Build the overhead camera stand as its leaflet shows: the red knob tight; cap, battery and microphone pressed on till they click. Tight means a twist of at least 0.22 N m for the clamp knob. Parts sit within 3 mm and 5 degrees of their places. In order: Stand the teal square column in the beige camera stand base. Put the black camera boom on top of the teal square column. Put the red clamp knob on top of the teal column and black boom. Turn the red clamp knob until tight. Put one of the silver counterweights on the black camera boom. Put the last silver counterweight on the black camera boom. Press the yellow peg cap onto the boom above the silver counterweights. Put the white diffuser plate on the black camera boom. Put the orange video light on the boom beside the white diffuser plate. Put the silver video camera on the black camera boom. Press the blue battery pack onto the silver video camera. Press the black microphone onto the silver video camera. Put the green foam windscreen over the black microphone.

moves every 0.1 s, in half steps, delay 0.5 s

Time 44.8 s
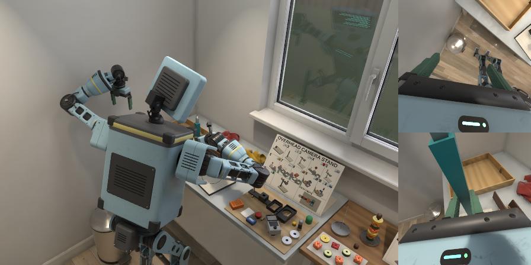C534 R491786672449543575583501556024e565775571 L379745692499600500588501452110e318725662

R498510499
R500510500
R500510500
R500510500
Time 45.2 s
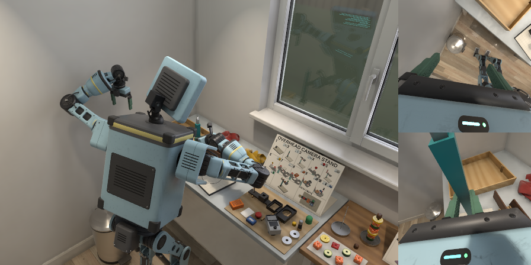C534 R491789673449543575583501556024e564776570 L379745692499600500588501452110e318725662

R500510500
R500514500
R500518500
R499500502
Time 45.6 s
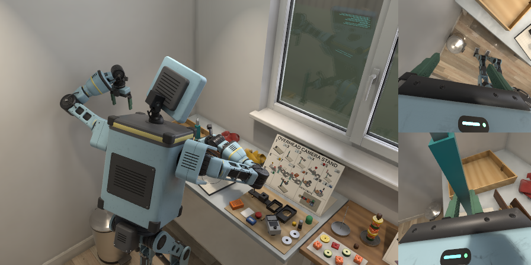C534 R491791673449543575583501556024e564777570 L379745692499600500588501452110e318725662

R499486502
hold
hold
hold
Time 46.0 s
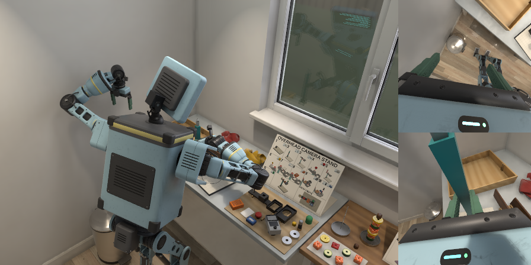C534 R491793672449543575583501556024e564778569 L379745692499600500588501452110e318725662

R500500500
hold
R500496500500498500500
R499494497500496500500
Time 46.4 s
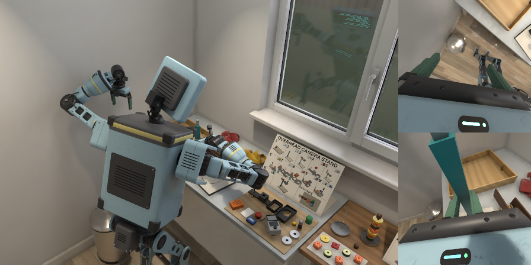C534 R491791673449543575583501556024e564777570 L379745692499600500588501452110e318725662

hold
R500498500
R500504500
R500508500
R500510500
R498512499
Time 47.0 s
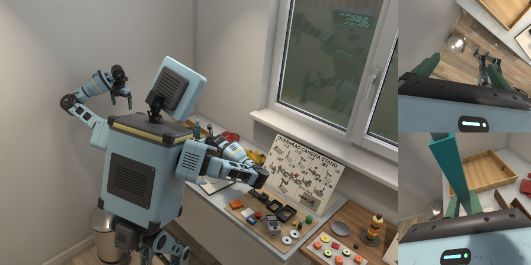C534 R491791672448543574582501557024e564776570 L379745692499600500588501452110e318725662

R500516500
R499522502
R499500502498500499500
hold
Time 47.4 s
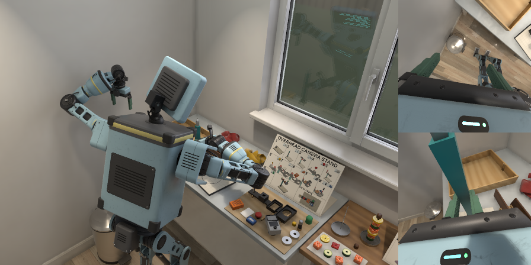C534 R491791672448543574582501557024e564776570 L379745692499600500588501452110e318725662

hold
hold
hold
hold
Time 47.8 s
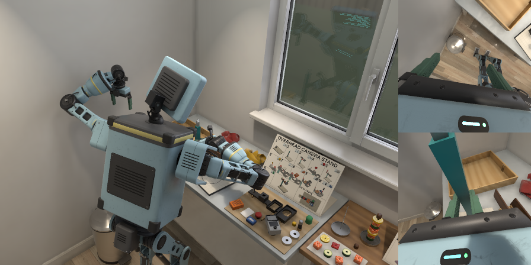C534 R491792672448541575582500557024e564777569 L379745692499600500588501452110e318725662

R498498499497500501500
R498496499497504501500
R499494497497504501500
hold
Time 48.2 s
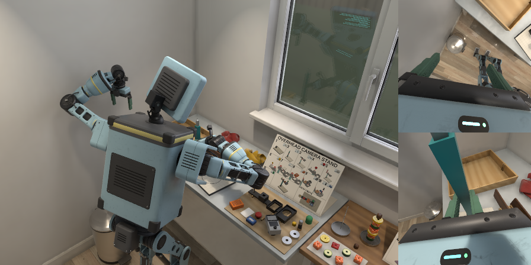C534 R491792672448543574582501557024e564777570 L379745692499600500588501452110e318725662

R500500500
R499506502
R498510499
R498512499
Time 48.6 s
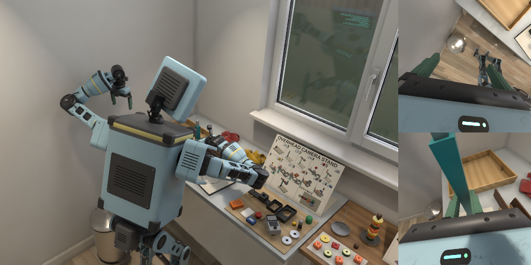C534 R491791672450544575583501555024e564777570 L379745692499600500588501452110e318725662

R499516497
R498518499
R499510497
R498510496
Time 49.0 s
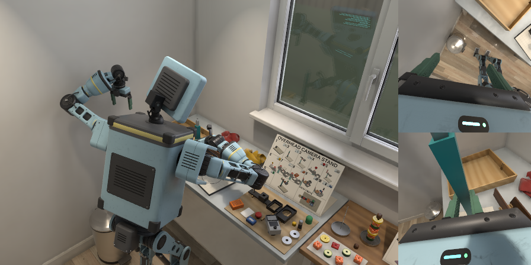C534 R491791672450543575583501555024e564778570 L379745692499600500588501452110e318725662

R498512496
R498512499
R499512497
R499512497
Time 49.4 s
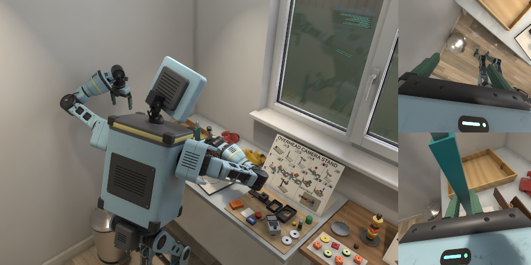C534 R491794673450543575583501555024e563779569 L379745692499600500588501452110e318725662

R498512496
R497514498
R499512497
R499516497
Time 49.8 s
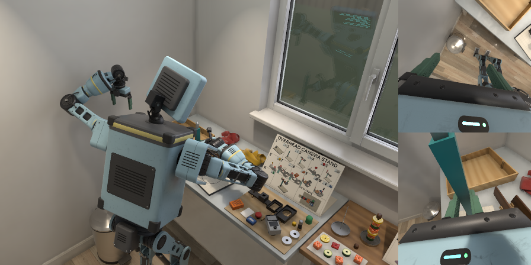C534 R491796673450543575583501555024e563780569 L379745692499600500588501452110e318725662

R499514497
R497514498
R498514496
R498514496
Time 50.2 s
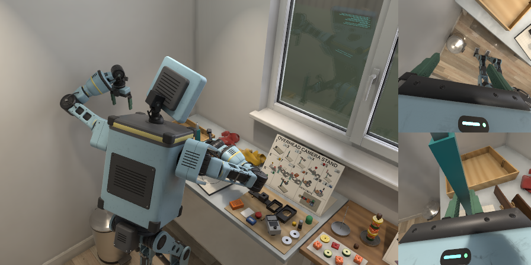C534 R491798672450543575583500555024e562780568 L379745692499600500588501452110e318725662

R498516496
R497518498
R497514498
R498514496
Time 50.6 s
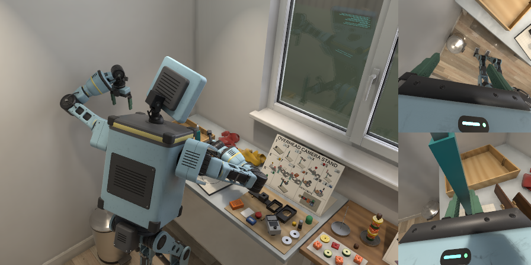C534 R491801673450543575583501555024e562781568 L379745692499600500588501452110e318725662

R498510496
R498512496
R498512496
R498512496
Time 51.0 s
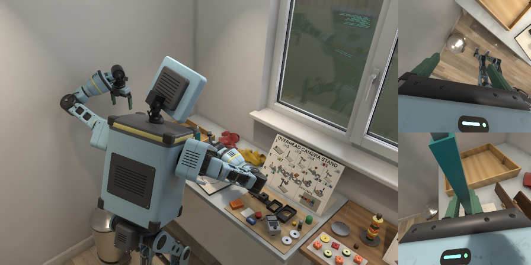C534 R491803673450543575583501555024e561782567 L379745692499600500588501452110e318725662

hold
R498510496
hold
hold
